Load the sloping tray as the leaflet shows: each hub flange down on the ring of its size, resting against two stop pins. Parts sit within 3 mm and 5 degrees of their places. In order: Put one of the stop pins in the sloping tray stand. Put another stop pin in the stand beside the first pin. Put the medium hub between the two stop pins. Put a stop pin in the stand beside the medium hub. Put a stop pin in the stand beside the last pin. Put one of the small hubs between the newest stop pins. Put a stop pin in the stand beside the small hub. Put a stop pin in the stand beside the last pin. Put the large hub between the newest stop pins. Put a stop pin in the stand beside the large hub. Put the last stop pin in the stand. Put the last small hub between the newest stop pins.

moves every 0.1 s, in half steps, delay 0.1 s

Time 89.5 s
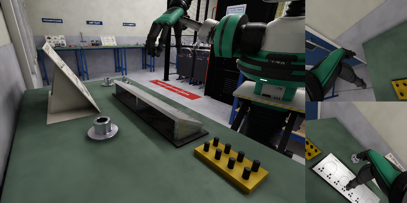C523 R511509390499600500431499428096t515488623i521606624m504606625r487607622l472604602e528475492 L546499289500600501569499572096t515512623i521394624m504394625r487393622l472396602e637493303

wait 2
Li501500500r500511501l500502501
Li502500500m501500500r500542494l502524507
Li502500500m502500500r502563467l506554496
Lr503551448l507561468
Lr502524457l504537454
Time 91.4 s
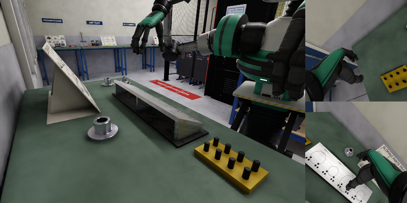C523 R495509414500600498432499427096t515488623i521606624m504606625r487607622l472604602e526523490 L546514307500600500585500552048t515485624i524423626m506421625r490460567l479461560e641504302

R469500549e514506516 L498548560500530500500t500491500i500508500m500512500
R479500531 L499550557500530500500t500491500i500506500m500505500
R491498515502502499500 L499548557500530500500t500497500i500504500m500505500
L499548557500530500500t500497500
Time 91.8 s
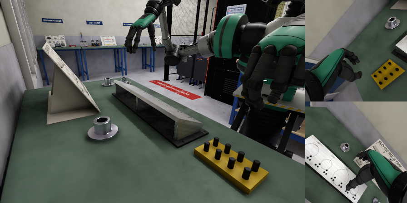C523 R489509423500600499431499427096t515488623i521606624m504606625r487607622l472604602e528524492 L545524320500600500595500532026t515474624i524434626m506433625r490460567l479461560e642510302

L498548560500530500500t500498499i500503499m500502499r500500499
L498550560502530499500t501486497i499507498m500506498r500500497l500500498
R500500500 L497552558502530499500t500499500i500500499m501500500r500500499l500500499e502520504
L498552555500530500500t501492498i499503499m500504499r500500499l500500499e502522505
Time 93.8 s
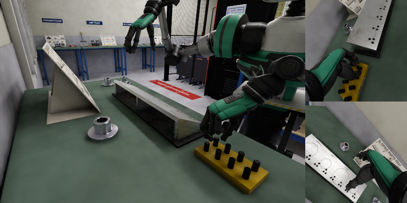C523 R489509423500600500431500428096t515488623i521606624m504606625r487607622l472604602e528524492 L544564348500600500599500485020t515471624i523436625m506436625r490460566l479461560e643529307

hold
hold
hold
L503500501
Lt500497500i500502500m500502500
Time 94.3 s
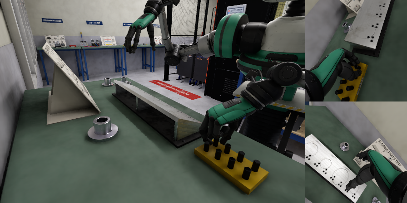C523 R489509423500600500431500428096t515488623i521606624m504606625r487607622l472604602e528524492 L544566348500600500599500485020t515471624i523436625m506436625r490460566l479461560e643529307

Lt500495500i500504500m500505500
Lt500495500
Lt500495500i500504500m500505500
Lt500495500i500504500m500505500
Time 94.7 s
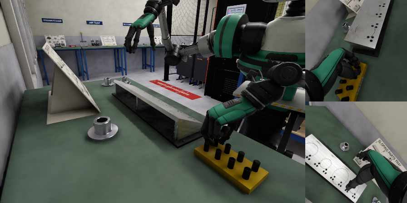C523 R489509423500600500431500428096t515488623i521606624m504606625r487607622l472604602e528524492 L544566348500600500599500485010t515466625i523440625m506441625r490460566l479461560e643529307

Lt499500500i500504500m500502500
Lt500501499i500505500m500500499
Li500505500
hold
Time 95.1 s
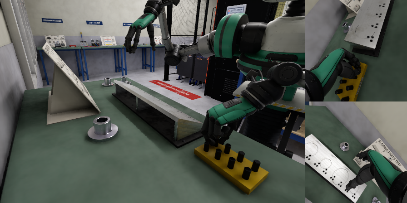C523 R489509423500600500431500428096t515488623i521606624m504606625r487607622l472604602e528524492 L544566348500600500599500485009t515467624i524445626m506441625r490460566l479461560e643529307

Lt500493499i500501499m500503499r500500499l500500499
L502496499r500500497l500500498
L502476499t500494499l501500497
L500452504499502503500t500496499i499501499r500500497
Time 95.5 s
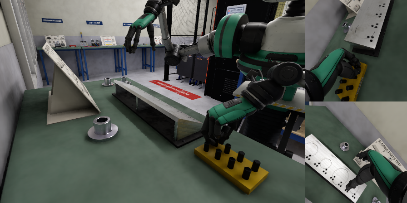C523 R489509423500600500431500428096t515488623i521606624m504606625r487607622l472604602e528524492 L544564348500600500599500485006t515465624i524445625m506441625r490460564l478461558e643529307

L496442526494504507500t500496499i499502499m500504499r500499498l501499498e482476495
L494446551489506514500r500499498l500499498e473482499
L489456579482508523500r500499498e464494507
L487466595479510527500r500499498
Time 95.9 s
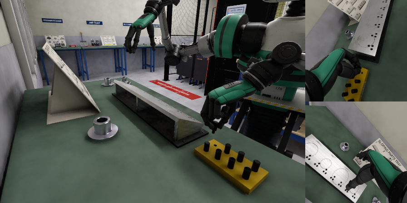C523 R489509423500600500431500428096t515488623i521606624m504606625r487607622l472604602e528524492 L543554355493600495598506482006t515465624i523445625m506442626r490459561l479460555e640525307

L486472602478512529500
L485480600478512529500
L482492589480510524500
L481504572485508520500
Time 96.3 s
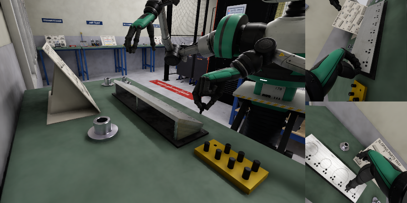C523 R489509423500600500431500428096t515488623i521606624m504606625r487607622l472604602e528524492 L539549375472594481593522472006t515465624i523445625m506442626r490459560l479460555e630527311

L483518540
L487524515498502505500
L491518500
hold
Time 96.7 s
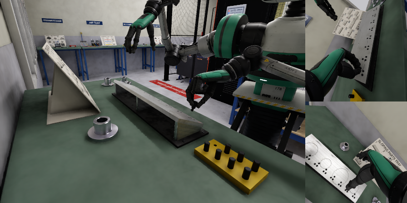C523 R489509423500600500431500428096t515488623i521606624m504606625r487607622l472604602e528524492 L535553382465591477591527468006t515465624i523445625m506442626r490459560l479460555e624530317

hold
hold
L502500499
L501504497
L500506496
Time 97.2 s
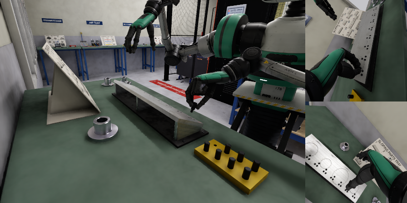C523 R489509423500600500431500428096t515488623i521606624m504606625r487607622l472604602e528524492 L535553381465591477591527468006t515465624i523445625m506442626r490459560l479460555e624531317

L499506494
L501506493t500495498i500501500m500504498l500500499
L501506493
L501506493
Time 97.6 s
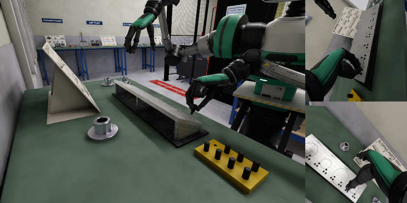C523 R489509423500600500431500428096t515488623i521606624m504606625r487607622l472604602e528524492 L535555380465591477591527468006t515465624i523445625m506442625r490459560l478460554e625531316

L499506494
L499508494e503496497
L498510496
L497510497
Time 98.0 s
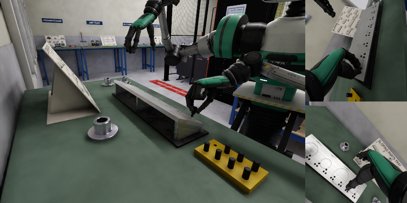C523 R489509423500600500431500428096t515488623i521606624m504606625r487607622l472604602e528524492 L535556379465591477591527468006t515465624i524445625m506442625r490459560l478460554e626531316

L497510497
L497510497
L497510497
L497508499
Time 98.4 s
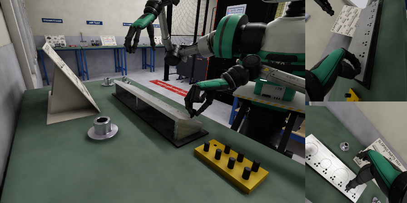C523 R489509423500600500431500428096t515488623i521606624m504606625r487607622l472604602e528524492 L534559378465591477591527468006t515465624i524445625m506442625r490459560l478460554e627532316

hold
hold
hold
L499502498t500497499m500502499
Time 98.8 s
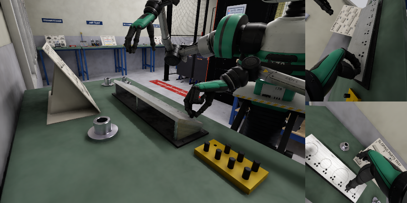C523 R489509423500600500431500428096t515488623i521606624m504606625r487607622l472604602e528524492 L534560378465591477591527468006t515465624i524445625m506442625r490459560l478460554e627532316

Lt500499500i500501500m500501500
Lt500501500i500499500m500499500
L503496501t500502500i500498500m500498500
L509478505t500502500i500497500m500497500
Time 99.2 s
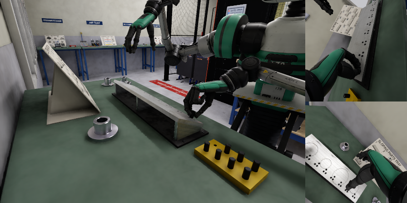C523 R489509423500600500431500428096t515488623i521606624m504606625r487607622l472604602e528524492 L534560378465591477591527468009t515467624i524444625m507441625r490459560l478460554e627532316

L515460504499500498500t500503500i500496500m500497500
L516452486502504495500t500504500i500493500m500496500r500500502l500500502
L510456458505506487500t500503500r500502503l500501504
L504466424510510478500t500501500r500502503
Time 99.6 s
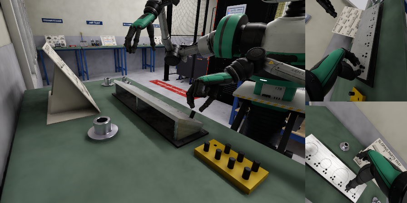C523 R489509423500600500431500428096t515488623i521606624m504606625r487607622l472604602e528524492 L537552377467592478591525467017t515470624i524439625m507437625r490459561l478460555e627529314

L498474400514514472500r500501503l501501503
L494482387518516470500
L492492388519516470500r500500502
L493516400518516470500r500500502l500500501
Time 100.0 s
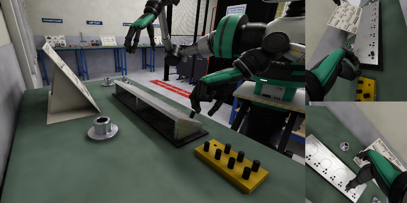C523 R489509423500600500431500428096t515488623i521606624m504606625r487607622l472604602e528524492 L536548357484598490591511460019t515470624i524436625m507436625r490460564l479461559e634521307

L493538420515516474500
L495562450510510483500e498510505
L498572477504504489500
L501564493
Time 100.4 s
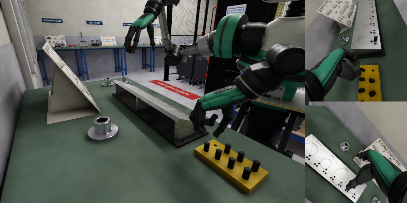C523 R489509423500600500431500428096t515488623i521606624m504606625r487607622l472604602e528524492 L536559343500600500588500452019t515470624i524436625m507436625r490460566l479461560e636521307

L500548500
L501524502501500502500
L501508502
hold
